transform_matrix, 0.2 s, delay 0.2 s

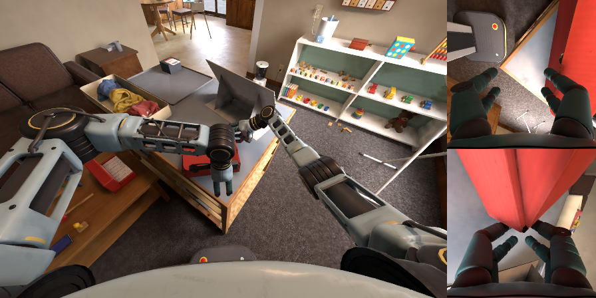R 621 -59 867, 13 73 -67, 11 66 75, 12, tips 18 -14 131, 19 14 131, -19 14 131, -19 -14 131. L 356 -8 931, 4 0 -100, 100 7 4, 72, tips 19 43 131, 19 -45 131, -19 -45 131, -19 43 132. Base. Head -3 53. Camera 128 -4 1417, 60 -3 -80, -5 -100 0
right matrix: -0.985 0.111 0.130 0.621 0.171 0.657 0.734 -0.059 -0.004 0.746 -0.666 0.867; gripper: 0.012; thumb: 0.018 -0.014 0.131; index: 0.019 0.014 0.131; middle: -0.019 0.014 0.131; ring: -0.019 -0.014 0.131
left matrix: -0.069 0.997 0.036 0.356 0.998 0.069 0.002 -0.008 0.000 0.037 -0.999 0.931; gripper: 0.072; thumb: 0.019 0.043 0.131; index: 0.019 -0.045 0.131; middle: -0.019 -0.045 0.131; ring: -0.019 0.043 0.132
base: 0.000 0.000 0.000
head: -0.051 0.919

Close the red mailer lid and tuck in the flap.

right matrix: -0.985 0.113 0.129 0.620 0.171 0.658 0.733 -0.059 -0.002 0.744 -0.668 0.867; gripper: 0.011
left matrix: -0.070 0.997 0.035 0.368 0.998 0.070 0.003 -0.008 0.000 0.035 -0.999 0.922; gripper: 0.077; thumb: 0.019 0.048 0.131; middle: -0.019 -0.046 0.131; ring: -0.019 0.047 0.131
